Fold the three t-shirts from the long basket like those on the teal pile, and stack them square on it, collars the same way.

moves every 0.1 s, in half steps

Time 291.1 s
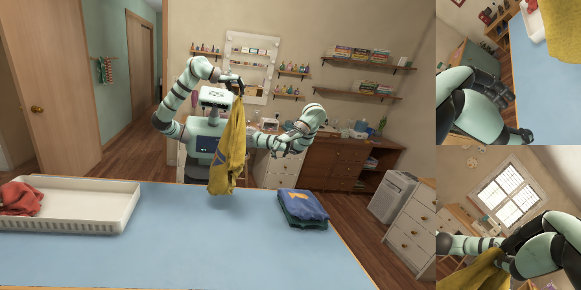C524 R524535460556583502582444507000t514536603i518547606m504542604e444570464 L572583422493600497591508540039t513486605i518434605m503435605e611591482

hold
hold
hold
hold
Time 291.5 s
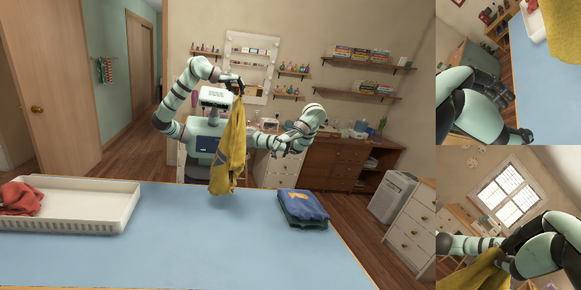C524 R524535460556583502582444507000t514536603i518547606m504542604e444570464 L572583422493600497591508540039t513486605i518434605m503435605e611591482

hold
hold
hold
hold
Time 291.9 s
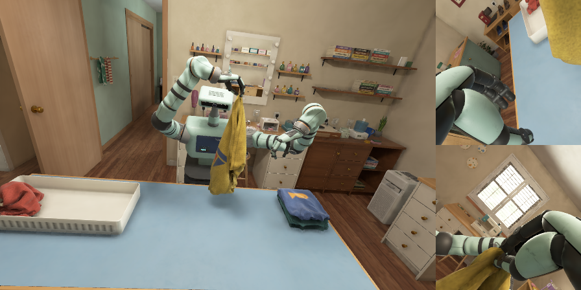C524 R524535460556583502582444507000t514536603i518547606m504542604e444570464 L572583422493600497591508540039t513486605i518434605m503435605e611591482

hold
hold
hold
hold
hold
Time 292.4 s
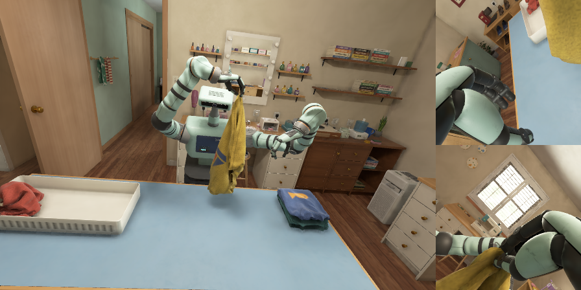C524 R524535460556583502582444507000t514536603i518547606m504542604e444570464 L572583422493600497591508540039t513486605i518434605m503435605e611591482

hold
hold
hold
hold
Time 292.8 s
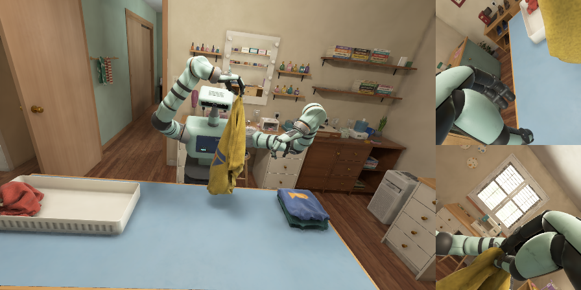C524 R524535460556583502582444507000t514536603i518547606m504542604e444570464 L572583422493600497591508540039t513486605i518434605m503435605e611591482

hold
hold
L475494509508496501500t500503500i500497500m500497500
L453492515516494504500
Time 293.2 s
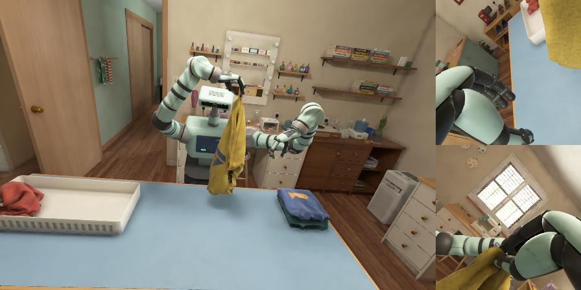C524 R524535460556583502582444507000t514536603i518547606m504542604e444570464 L569582423492600502591507542042t513488605i518433605m503433605e611590481

L444492516517494507500t500506500i500494500m500494500
R495498502 L444494516517492507500t500503500i500498500m500498500
L446494517517492507500t500507500i500494500m500494500e481500484
L448492518517494507500t500502500i500498500m500498500
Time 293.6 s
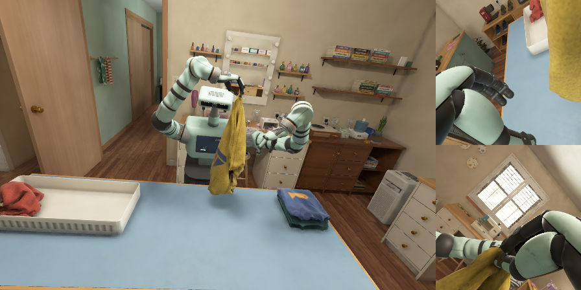C524 R524535460556583502582444507000t514536603i518547606m504542604e444571464 L557582427487598514588505548053t513493605i518428605m503428605e607589479

L446492517517494507500t500507500i500493500m500493500
L444492516517494507500t500503500i500498500m500497500
L446494515517494507500t500508500i500493500m500493500
L451498515515494506500
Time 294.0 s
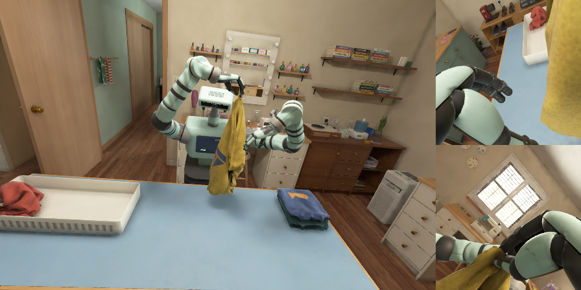C524 R524535460556583502582444507000t514536603i518547606m504542604e444570464 L545582430481595526585502552065t513500605i518422605m503422605e603587476

L466510514509496504500
L483524515
L492532514
L495532513
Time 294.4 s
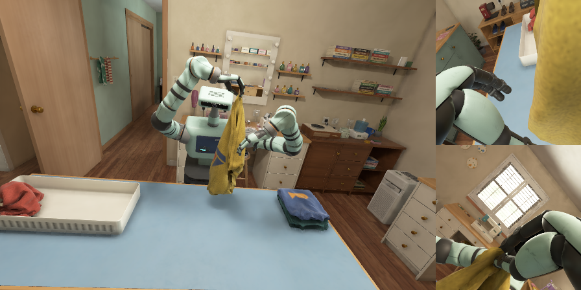C524 R524535460556583502582444507000t514536603i518547606m504542604e444571464 L541588433480594529585502553071t512503605i518419605m503420605e605591476

L493532512
L491528511
L494516509
hold
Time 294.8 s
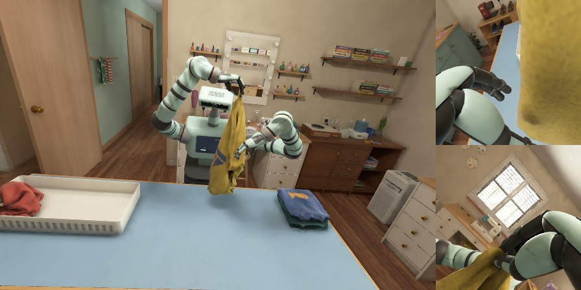C524 R524535460556583502582444507000t515536603i518547606m504542604e444571464 L540593435480594529585502553071t512503605i518419605m503420605e607595477

hold
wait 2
L495514507
L493530512e505532498
L492534514
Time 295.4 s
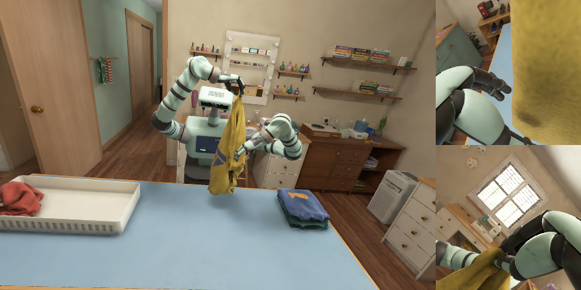C524 R524535460556583502582444507000t515536603i518547606m504542604e444571464 L539597436480594528585502553071t512503605i518419605m503420605e608599477

L491530511
L494516509
hold
hold
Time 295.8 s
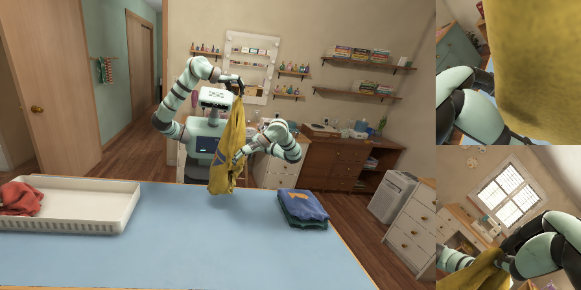C524 R524535460556583502582444507000t515536603i518547606m504542604e444571464 L539602437480594529585502553071t512503605i518419605m503420605e609602477

L497496501t500499500i500503500m500503500
Lt500496500i500505500m500505500
Li500505500
hold
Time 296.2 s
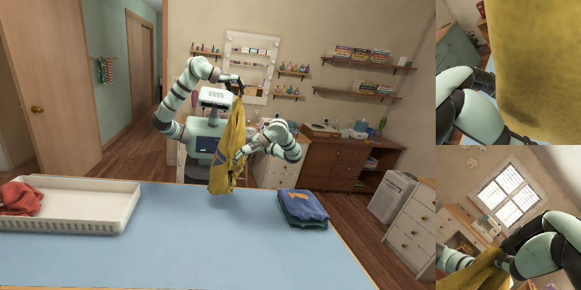C524 R524535460556583502582444507000t515536603i518547606m504542604e444571464 L538602437480594529585502553062t513499605i518424605m503424605e609602477

Lt500497500
Lt500497500i500503500m500502500
Lt500487500i499510500m500505499
Lt500501500i500501500m500501500
Lt500492500i500506500m500504500
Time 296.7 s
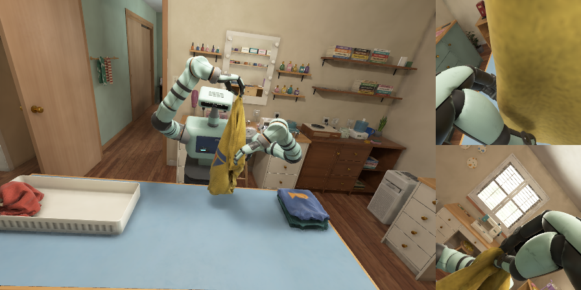C524 R524535460556583502582444507000t515536603i518547606m504542604e444571464 L538602437480594529585502553052t513493605i518430605m503427605e609602477

Lt500502499i500501500m500502500
Lt500499499i500501500m500503500
Lt500496500i500504500m500503500
Lt501483498i500513498m500507499
Lt500496500i500504500m500504500
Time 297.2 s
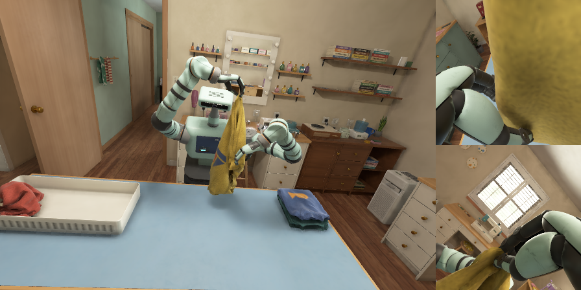C524 R524535460556583502582444507000t515536603i518547606m504542604e444571464 L538602437480594529585502553033t513483604i518440605m503434605e609602477

Lt500498500m500504500
Lt500494499i500504500m500503500
Lt501483496i500512497m500505499
Lt503470490i499521494m500510498
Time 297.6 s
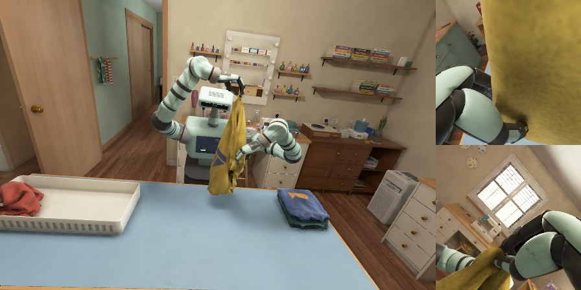C524 R524535460556583502582444507000t515536603i518547606m504542604e444571464 L538602437480594529585502553018t514473602i518446604m503439604e609602477

Lt504466483i499524490m501514496
Lt503474486i499519492m501513496
Li499518492m500509497
Lt503479488i497519491m500507498
Lt503478487i497521490m500507498
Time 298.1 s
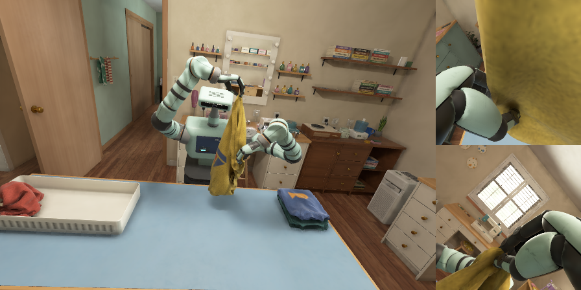C524 R524535460556583502582444507000t515536603i518547606m504542604e444571464 L538602437480594529585502553000t514461599i519452603m504450602e609602477

Lt504477486i498523489m500508498
Lt504476485i498524488m500509497
Lt504475485i498525488
Lt505474484i499525487m501509497
Lt505473483i498526486m501509496
Lt505472482i498527486m501509496
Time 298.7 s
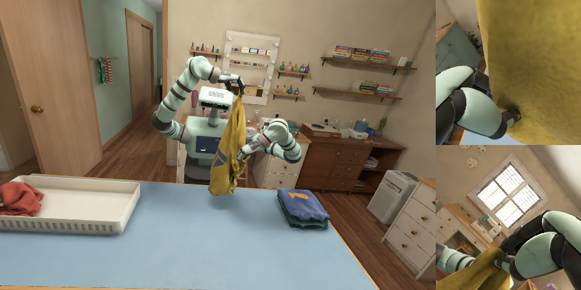C524 R524535460556583502582444507000t515536603i518547606m504542604e444571464 L538602437480594529585502553000t514462601i518452605m503453603e609602477

Lm501510495
Lt505471481i498527485
Li498528484m500510495
hold
Lt505470480
hold
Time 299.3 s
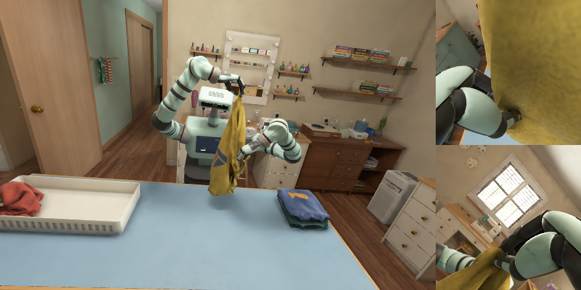C524 R524535460556583502582444507000t515536603i518547606m504542604e444571464 L538602437480594529585502553000t514462601i518453605m504454603e609602477

R486496503 L504488501497494501500
R465496501500504504500 L513468501492484499500
R448496501501506509500 L519452501489478496500
R441496502499506508500 L520448504489476496500
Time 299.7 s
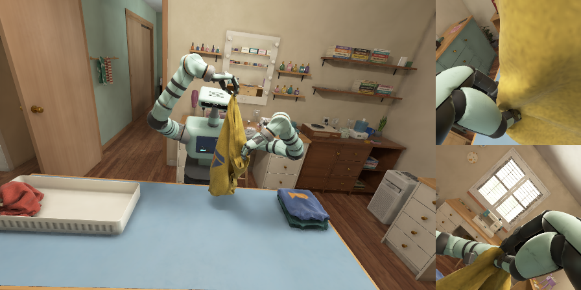C524 R516535460553585501585447504000t515536603i518547606m504542604e440570464 L542594437478596520577504563000t514462601i518453606m504454603e611598480

R442496500499506508500 L521446502488476497500
R444496499501504509500 L522448498486474497500
R444496499501504509500 L523448496487474495500
R445496497499506508500 L522448498489476496500
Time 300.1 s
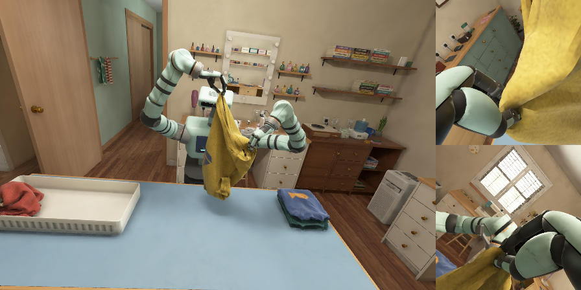C524 R503534459548588498588452501000t514536603i518547606m504542604e431569466 L548583436478597507564509577000t513462601i518453606m504454603e614590484

R450500497499508508500 L517448505489474496500
R458506496501508509500 L508448516489474496500
R467510495502510512500 L503446525491474494500
R472510495502512512500 L502446527491472494500
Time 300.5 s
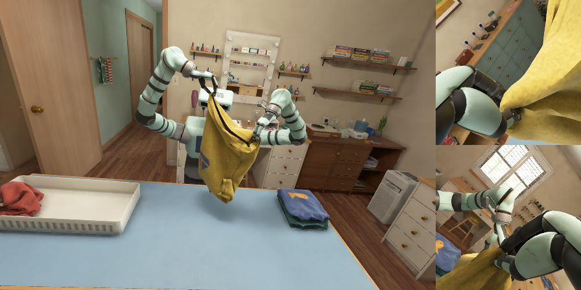C524 R494536457541591496591458494000t514536603i518547606m504542604e425568469 L551572439482598496547512587000t513462601i518453606m504454603e614581489

R473510493501512509500 L502446527491472494500
R471510492501510509500 L502446527493474495500
R471512492502510512500 L502444527493474495500
R470512494500512511500 L501444529492472493500
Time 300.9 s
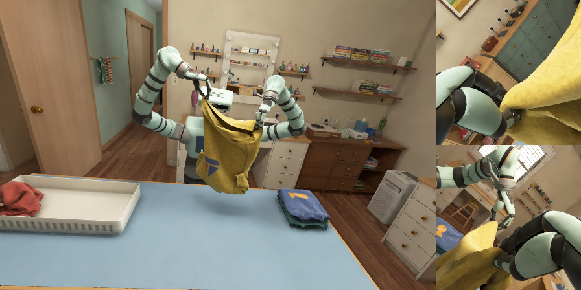C524 R488540455534594494593465485000t514536603i518547606m504542604e420568471 L553560445487598487528516595000t513462601i518453606m504454603e612570493

R472512495501512509500 L501444529492472493500
R471512492503512510500 L500444526491474494500
R471510492502510512500 L500446526491474494500
R473510493500510511500 L500446526491472494500
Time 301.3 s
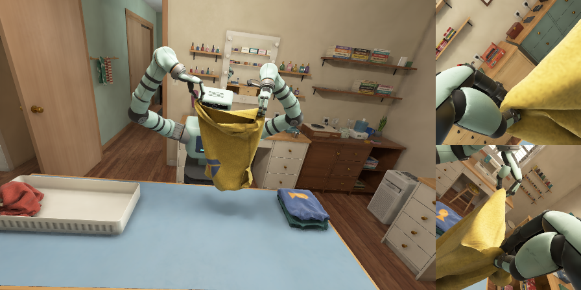C524 R481543453526596492593473477000t514537603i518547606m504542604e416568473 L554548450496598479509521597000t513462601i518453606m504454603e607559499

R478508495499510508500 L502456522493478495500
R487502499 L501476513
L500492504498498499500
hold
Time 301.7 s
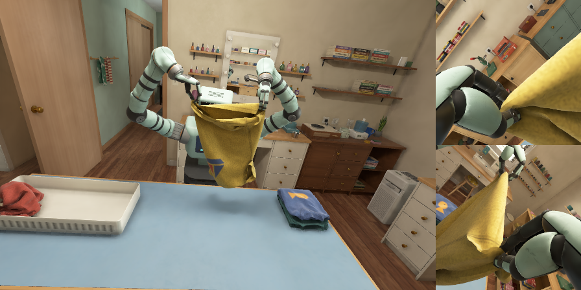C524 R479544453524597491593475474000t514537603i518547606m504542604e414567474 L554543453499597477502523597000t513462601i518453606m504454603e604554502

hold
hold
hold
R501498507
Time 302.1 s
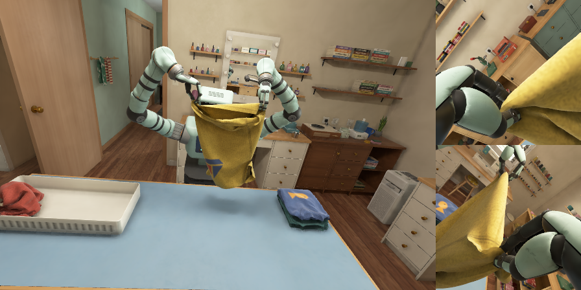C524 R479544453524597491593475474000t514537603i518547606m504542604e414567474 L554543452499597477502523597000t513462601i518453606m504454603e604554502

hold
L501498503
R501496503
hold
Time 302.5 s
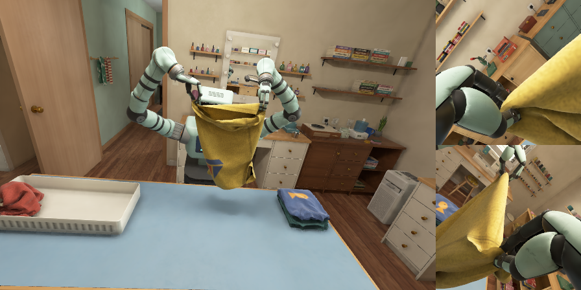C524 R479544453524597491593475474000t514537603i518547606m504542604e414567474 L554544452499597477502523597000t513462601i518453606m504454603e604554502

hold
hold
hold
hold
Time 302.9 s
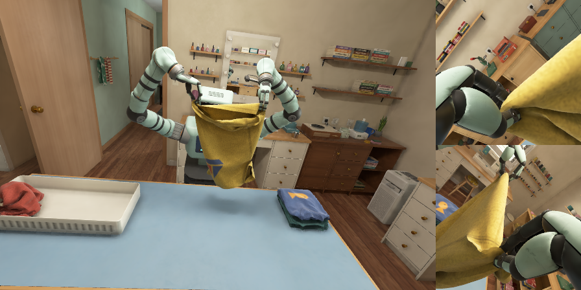C524 R479544453524597491593475474000t514537603i518547606m504542604e414567474 L554543452499597477502523597000t513462601i518453606m504454603e604554502

hold
hold
hold
hold
hold
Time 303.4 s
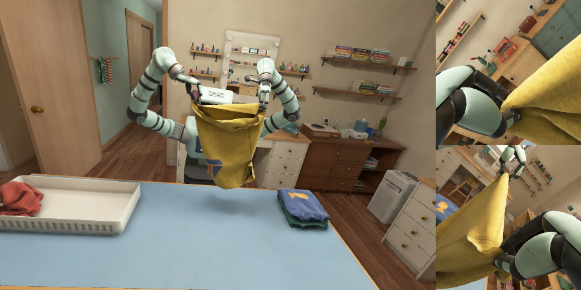C524 R479544453524597491593475474000t514537603i518547606m504542604e414567474 L554544452499597477502523597000t513462601i518453606m504454603e604554502

hold
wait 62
R502498468498508495500 L503498471494500500500
R503500434494516489500 L504500437487500501500e493530452
R504502420492520488500 L505504422485500500500
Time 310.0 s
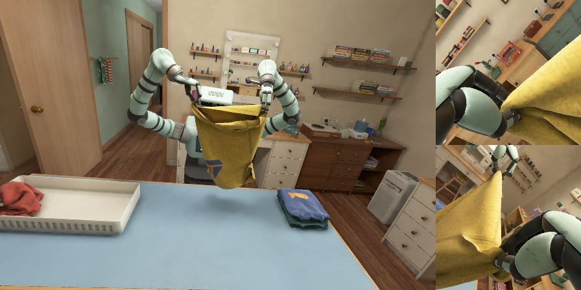C524 R480544444528595486590469468000t514537603i518547606m504542604e415569472 L555544443498596471502529596000t513462601i518453606m504454603e603557497

R504502420490520487500 L505502422483500500500
R507500425488520487500 L506500427480498501500
R508498428488520487500 L506500431480498501500
R504498426490522487500 L507500429480500501500
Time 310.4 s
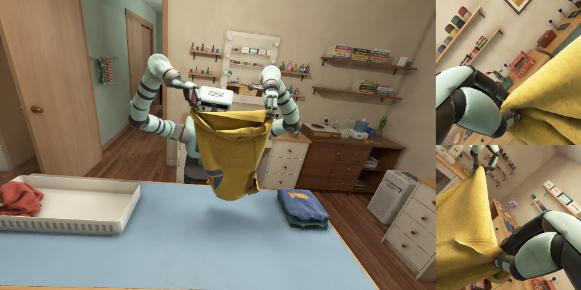C524 R482545426534591475581459458000t514537603i518548606m504542603e418573469 L556544425498591459502541591000t513462601i518453605m504454604e601563488

R503500424490522487500 L506500427481500499500
R504502422488520487500 L504500426483500500500
R504502422488520487500 L504502426482500501500
R505502422490522487500 L506502427480500501500m501510495
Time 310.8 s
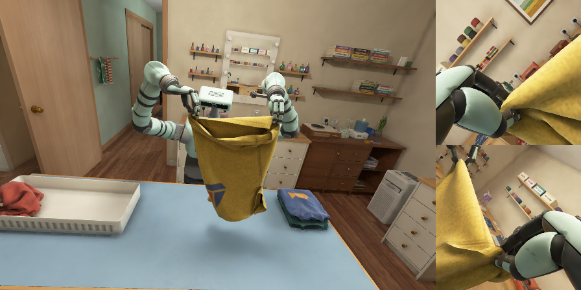C524 R483546407537585464569448449000t514537603i518548606m504541603e422576465 L557545407498585448502552585000t513462601i518453605m504454604e598570481

R505500422490522487500 L507500429481500499500
R507500423488520487500 L507498429480500501500
R507500423488520487500 L506498427480500501500
R507500423488522487500 L505500424481500499500
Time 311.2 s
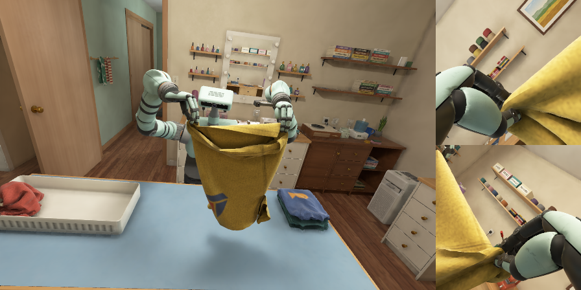C524 R485547389539579452555439444000t514537603i518548606m504541603e429578462 L559545390498578438502562578000t514462601i518453606m506454604e593575475

R507500425488522487500 L505500424480500501500
R507500425488520487500 L506500427480500501500
R507504429489520489500 L505504433483500500500
R503520460493514495500 L502520462
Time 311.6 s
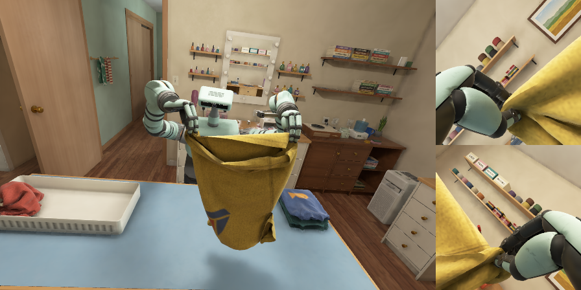C524 R487548372538572442542431441000t514537603i518547606m504541603e439577461 L560547373498571430502571571000t514462601i518453606m506454604e586578471

R500536494498506499500 L500536494497500501500t505469480
R498544506502502501500 L497542507502500501500
R497546507504500501500 L497542507i497528484m498511494
R499546508504500501500 L500542506504500500500t505469479i497529483
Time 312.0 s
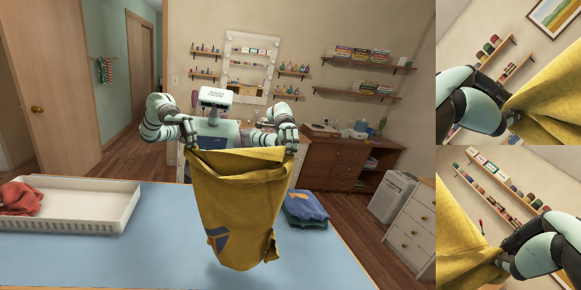C524 R487559372536574443542432440000t514537603i518547606m504541603e433585459 L560557373498571430502570571000t513462602i518453606m503453604e591584470

R500544511506500502500 L500544511506500500500
R499546530509500506500 L500548528511500500500i497529483m502512494
R498548549511500509500e455526505 L496548548515500500500t505469479
R496548557513498510500 L495548556517500500500i496530483
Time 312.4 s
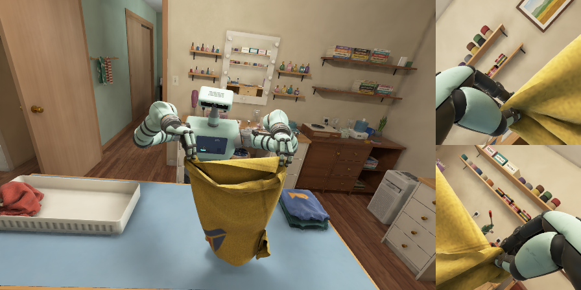C524 R486570379532579447545438435000t514537603i518547606m504541603e425592459 L559569380498577436501564577000t513461602i518453606m501456604e597590472

R495548556516498509500t505534477 L494548558517500500500t505468479
R495550554516500509500 L495550554517502500500
R496550552515500510500 L496550552519502501500t505468478i496531482
R498548553515498510500 L497548555520500499500m503510495
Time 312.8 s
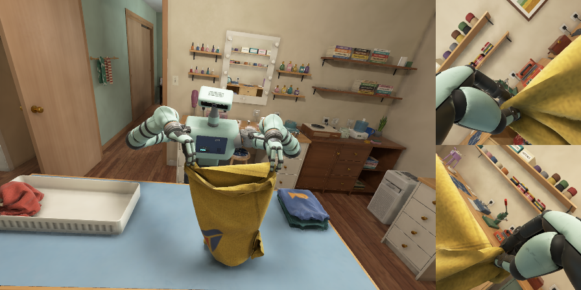C524 R485582391527586456549449429000t514537603i518547606m504541603e415596462 L558581392498584446502554584000t514460602i519452607m501457603e605594476

R497548555516498509500 L496546557520500499500i495532482
R496548557516500509500 L495550556520500499500t505468478e523502518
R497548555517500511500 L495548554520500499500m503510494
R497548555517498511500 L495548554519500501500i495532481
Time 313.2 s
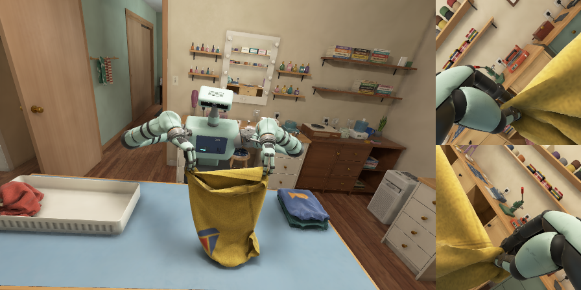C524 R484593404520592466552461424000t514537603i518547606m504541603e409598465 L558593405498591458502542591000t514460602i519452607m502456604e611594480

R495548554515498510500 L495550554519500501500
R496548552515498510500 L497548550520500499500m502512493
R498546549517496511500 L496546548520500499500t505468477
R498546549517496511500 L496544548520500499500
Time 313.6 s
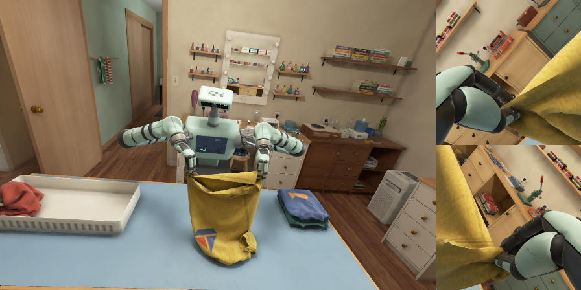C524 R483605415513596477556474422000t514537603i518547606m504541603e404599468 L557605416498595470502530595000t514460602i519452607m502456604e615595484

R498544549515496510500 L494544547520500499500
R498542549515494510500 L496544548520500499500
R501480487497502497500 L499500502500500500500
hold
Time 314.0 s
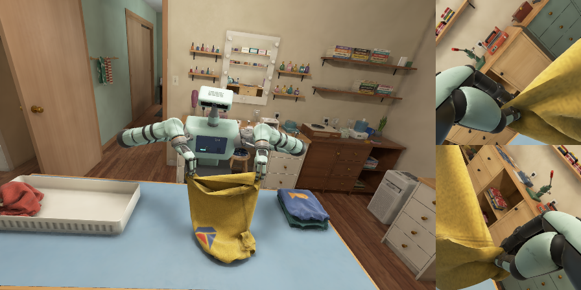C524 R483607418512597480557477421000t514537603i518547606m504541603e402599469 L556607418499596472502528596000t514460602i519453607m502456604e616595485

hold
R500498500
R499496502498500499500
hold
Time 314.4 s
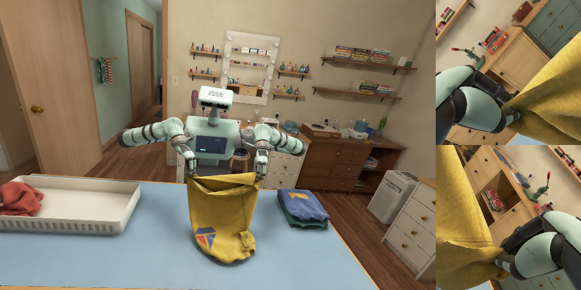C524 R483607418512597479557476421000t514537603i518547606m504541603e403599468 L557607418499596472502528596000t514460602i519453607m502457604e616595485

hold
hold
hold
hold
hold
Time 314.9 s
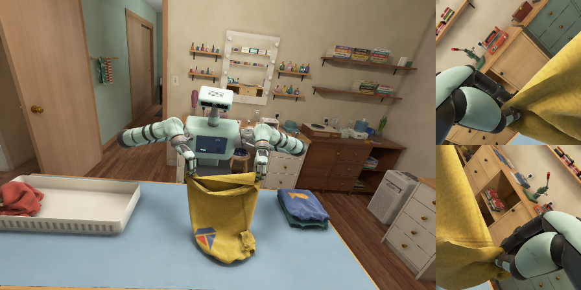C524 R483607417512597479557476421000t514537603i518547606m504541603e403599468 L557607418499596472502528596000t513460602i519453607m503457604e616595485

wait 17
Li495533481
hold
hold
Lt506467477
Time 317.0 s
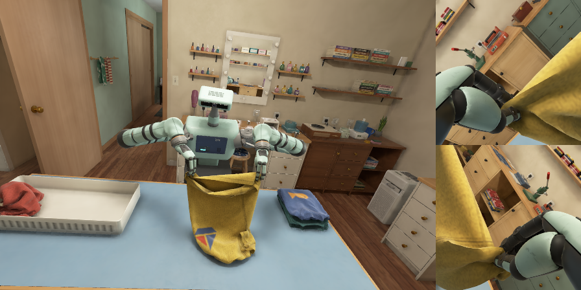C524 R483607417512597479557476421000t514537603i518547606m504541603e403599468 L557607418499596472502528596000t513460603i519453607m503457604e616595485

hold
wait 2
R500512517505498504500 L496514520507500499500
R498528532510496508500 L494530536515500500500
R498534538513496510500 L492532540517500500500
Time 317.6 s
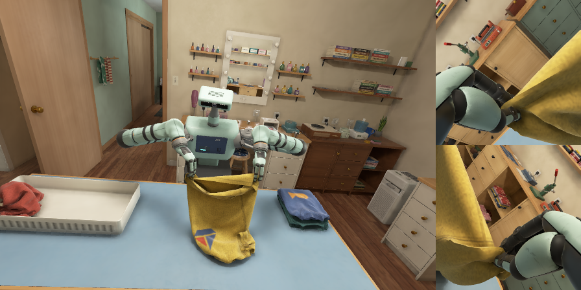C524 R483611422509598484559482421000t514537603i518547606m504541603e402599469 L556611423499598479502521598000t513461603i519453607m503457604e617595486

R500534537513496510500 L493532538517500500500t506466476
R501534535513496510500 L493532538517500500500
R500536537513496510500 L494534536520500499500
R500534537513496510500 L492532536520500499500
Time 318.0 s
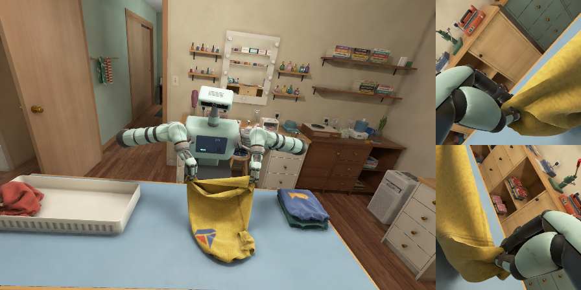C524 R483620430502600494562494422000t514537603i518547606m504541603e401600470 L554620432499600492502508600000t513460603i519453607m503457604e618595487

R500532532511496509500 L490530535517500500500
R500518522507496505500 L493518523
hold
R499496502502500501500
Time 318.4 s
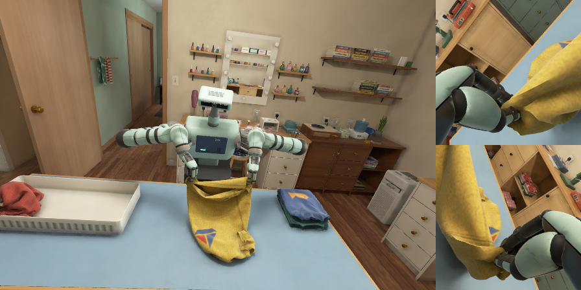C524 R483623434499600498564500423000t514537603i518547606m504541603e400600470 L553623435499600498502502600000t513460603i519453607m503457604e618595487

R499496502
hold
hold
hold
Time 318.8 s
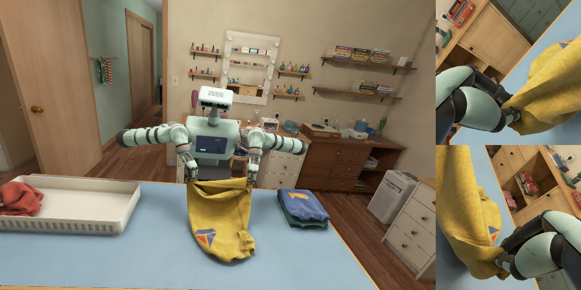C524 R482623434498600499564500423000t514537603i518547606m504541603e401600470 L553623435499600498502502600000t513460603i519453607m503457604e618595487

hold
R500498500
hold
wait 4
B496500500
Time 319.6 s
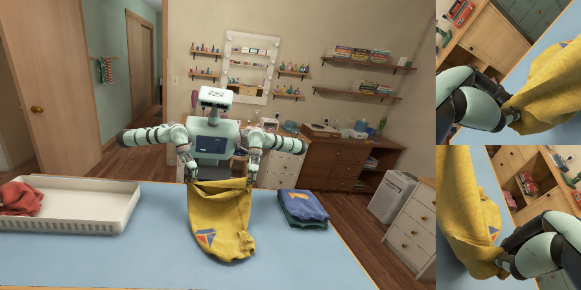C524 R483623433498600499564500423000t514537603i518547606m504541603e401600470 L553623435499600498502502600000t513460603i519453607m502457604e618595487

B483500500
B469500500
L500488517 B460500500
B461500501
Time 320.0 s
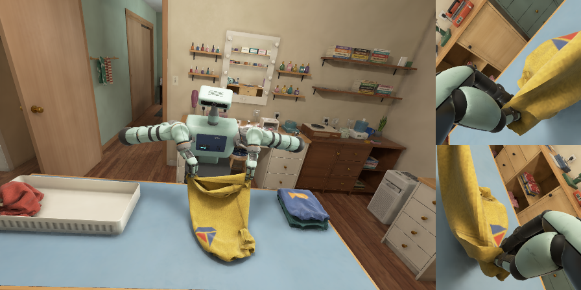C524 R482623445498600499564500423000t514537603i518547606m504541603e400599482 L553623447499600498502502600000t513460603i519453607m503457604e617594500

B470500501
B485500500
R501508481
hold
